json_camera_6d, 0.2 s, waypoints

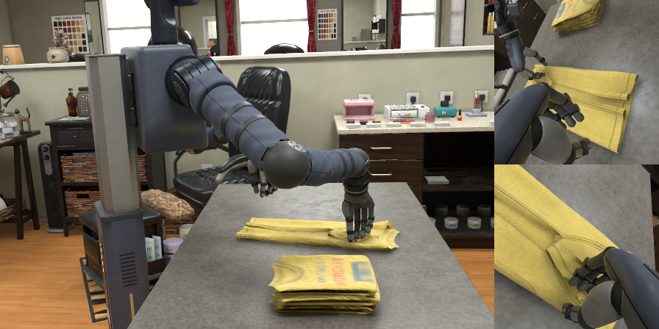R 276 187 1400, -2 100 3, 30 -3 95, 24, tips 15 27 125, 21 66 125, 4 66 126, -12 67 122, -27 69 109. L 39 80 1594, 2 97 24, -51 -19 84, 24, tips 15 -27 124, 21 -66 125, 4 -66 125, -13 -67 122, -27 -68 110. Base. Camera 543, -4 -97 -23
{"right": {"position": [0.276, 0.187, 1.400], "rotation": [-0.953, -0.027, 0.301, 0.301, -0.026, 0.953], "gripper": 0.024, "thumb": [0.015, 0.027, 0.125], "index": [0.021, 0.066, 0.125], "middle": [0.004, 0.066, 0.126], "ring": [-0.012, 0.067, 0.122], "little": [-0.027, 0.069, 0.109]}, "left": {"position": [0.039, 0.080, 1.594], "rotation": [-0.859, 0.136, -0.493, -0.511, -0.192, 0.838], "gripper": 0.024, "thumb": [0.015, -0.027, 0.124], "index": [0.021, -0.066, 0.125], "middle": [0.004, -0.066, 0.125], "ring": [-0.013, -0.067, 0.122], "little": [-0.027, -0.068, 0.110]}, "base": [0.000, 0.000, 0.000]}

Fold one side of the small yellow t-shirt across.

{"right": {"position": [0.273, 0.190, 1.391], "rotation": [-0.953, -0.028, 0.301, 0.301, -0.025, 0.953], "gripper": 0.024, "thumb": [0.015, 0.027, 0.125], "index": [0.021, 0.067, 0.125], "middle": [0.004, 0.066, 0.126], "ring": [-0.012, 0.066, 0.122], "little": [-0.028, 0.068, 0.109]}, "left": {"position": [0.040, 0.081, 1.599], "rotation": [-0.825, 0.141, -0.548, -0.565, -0.157, 0.810], "gripper": 0.024, "thumb": [0.015, -0.027, 0.124], "index": [0.021, -0.066, 0.125], "middle": [0.004, -0.067, 0.125], "ring": [-0.013, -0.066, 0.122], "little": [-0.027, -0.068, 0.110]}, "base": [0.000, 0.000, 0.000]}
